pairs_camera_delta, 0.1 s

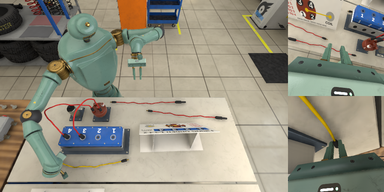R -539 401 842, -44 25 86, -50 73 -47, 15. L -42 -118 877, 3 95 32, -100 5 -4, 27. Base. Camera 957, 1 -54 -84

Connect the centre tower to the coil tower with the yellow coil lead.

R: position x=+0 y=-15 z=-22 rotation rx=+0.0 ry=+0.1 rz=+0.0 grip=-15 | L: position x=+0 y=+0 z=+0
